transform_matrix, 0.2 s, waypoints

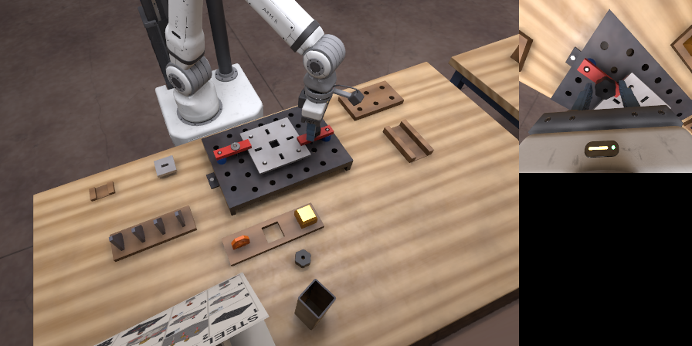R 435 245 887, 0 0 -100, 71 -71 0, 49. Base. Camera 909 -76 1522, -53 17 -83, 38 92 -5
matrix: 0.707 0.707 0.000 0.435 0.707 -0.707 0.003 0.245 0.002 -0.003 -1.000 0.887; gripper: 0.049
base: 0.000 0.000 0.000

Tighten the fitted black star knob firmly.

matrix: 0.026 1.000 -0.002 0.435 1.000 -0.026 0.002 0.245 0.002 -0.002 -1.000 0.886
